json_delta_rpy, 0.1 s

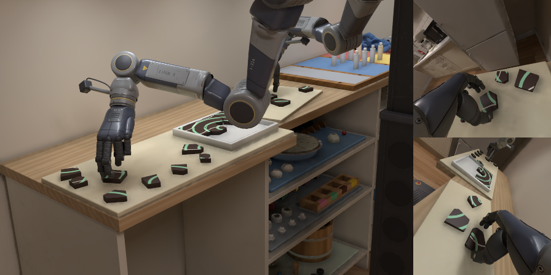R 534 -341 42, 1 1 -100, 10 100 1, 64, tips 15 8 124, 23 86 126, 6 87 126, -10 40 66, -22 39 59. L 423 417 44, -1 1 -100, 51 -86 -2, 55, tips 15 -11 125, 24 -82 126, 6 -82 125, -10 -40 66, -21 -39 59. Base. Camera -543 1140 532, 64 -69 -34, -74 -67 -4

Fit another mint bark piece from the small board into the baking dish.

{"right": {"position": {"x": 0.6, "y": 0.3, "z": -4.0}}}
